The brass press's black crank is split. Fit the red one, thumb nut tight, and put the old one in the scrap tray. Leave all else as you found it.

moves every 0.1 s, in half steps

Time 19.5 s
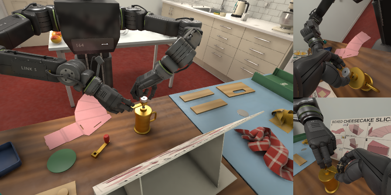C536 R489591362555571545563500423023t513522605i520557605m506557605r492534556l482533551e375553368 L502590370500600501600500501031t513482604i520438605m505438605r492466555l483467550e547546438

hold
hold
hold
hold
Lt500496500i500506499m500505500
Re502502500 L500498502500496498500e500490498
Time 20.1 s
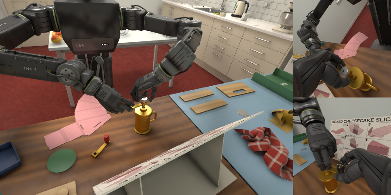C536 R489591362555571545564500423023t513522605i520557605m506557605r492534556l482533551e375554368 L502591370500600500600500498032t512483604i520439605m505438605r492466556l483467550e546545437

Lt500496500i500505500m500505500e500488502
L500498502500494500500t500497500i500504500m500505500
L498498502500492500500t500497500m500505500e500488500
L498500502500486500500t500497500i500499500m500505500
L498500502500474500500t500499500i500501500m500501500
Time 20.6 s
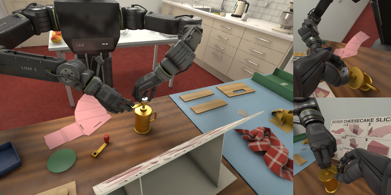C536 R489591362555571545564500423023t513522605i520557605m506557605r492534556l482533551e375554368 L502591370500600501600500502022t512479604i520444605m505445606r492466556l483467550e547543438

L498498502500456500500t501494498i500504499m500502498r500500499
L498500502500422500500t501490498i499506499m500504498r500500497l500500498
L498498502498390498500t501492498i499504499m500503498
L498498502498370500500t502492498i499505499m500503499l500500498
L496496502496362500500t503491498i499506499m500504499r500500498l500500498
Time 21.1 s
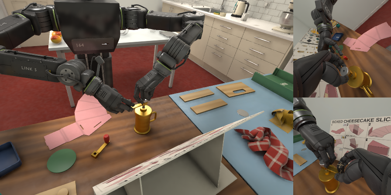C536 R489591362555571545564500423023t513522605i520557605m506557605r492534556l482533551e375554368 L503591370502600502584497554018t511476604i520444605m505447604r492466553l482467548e552540448

L494496501496360502500t503490497i499507498r500500498
L492496501496358502500t503489497r500500498l500500498e497454508
L494496499494356503500t503487497i499509498m500506499r500500498e486464482
L494496499494354501500t504487497m500506498r500500498l500499498e468466449
L496496497494350499500e451462423
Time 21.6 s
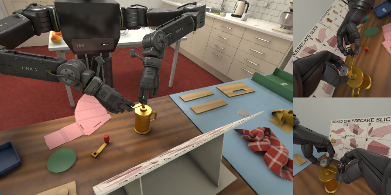C536 R489591362554571545564500423023t513522605i520557605m506557605r492534556l482533551e375554368 L503591370500600503514497599017t510476604i520445605m505447605r492466550l482467545e551532449

L494496497494350497500r500499498l500499498e424432404
L496498497496350497500e393404394
L498498496497350494500t506486496m500505498e365386395
L502498498497348494500e343388402
L502498498499350494500r500499499e333404415
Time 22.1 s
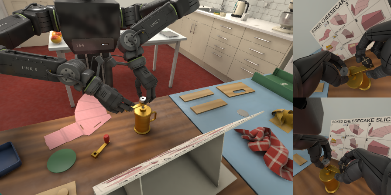C536 R489591362555571545564500423023t513522605i520557605m506557605r492534556l482533551e375554368 L502591370498600501417497556017t511476604i520446605m505448604r492466548l482465543e532515431

L502496498499384494500e366436440
Rm499499500 L500496498499430494500
L500496498500468496500
Lt506486496m500504499r499499499
Rm500498500
